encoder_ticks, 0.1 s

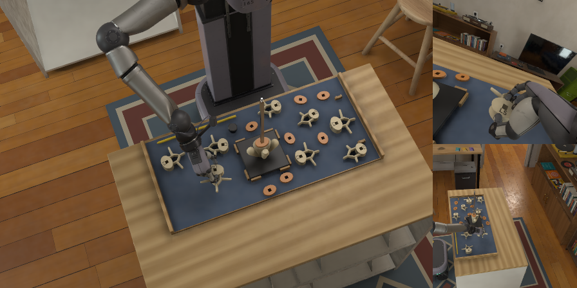R joints 84 78 64 104 46 18 -98, 498 -271 856, 12 44 -89, 96 -27 0, 18, tips 15 18 91, 15 60 92, 5 37 53, -9 35 47. Torso joints 808. Base. Camera 1181 -386 2475, -43 8 -90, 33 94 -7
3000,2939,2771,3236,2571,2249,936,18,15,18,91,15,60,92,5,37,53,-9,35,47,808,0,0,2048

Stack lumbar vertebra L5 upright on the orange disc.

3148,2988,2764,3327,2778,2365,745,4,15,27,87,16,51,89,5,38,52,-9,35,47,808,0,0,2048
